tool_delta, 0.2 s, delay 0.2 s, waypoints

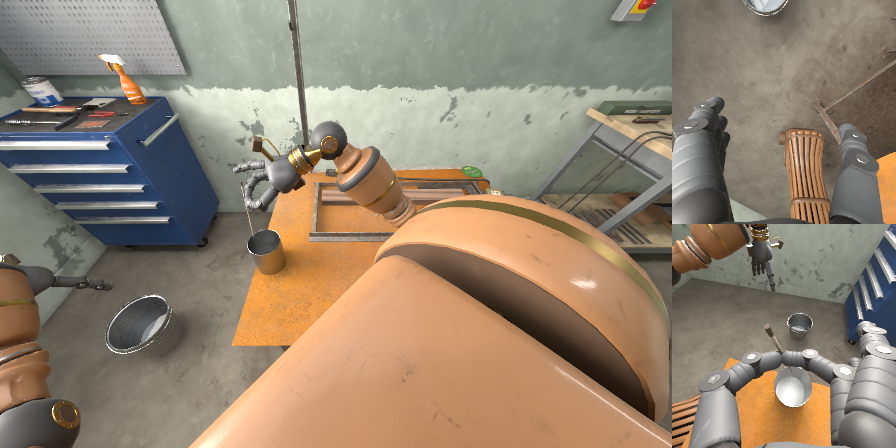R -210 348 396, -84 51 -20, -28 -9 96, 0, tips 0 -11 130, 23 86 141, 0 5 130, -23 85 141. L -628 518 207, 0 100 0, 70 0 71, 126, tips 0 76 145, 23 -74 147, 0 -74 147, -23 -74 147. Camera 663, 0 74 67, 100 0 0

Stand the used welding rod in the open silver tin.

R503528500500499500500t500504498i500498501m500495497r500501499 L500500500
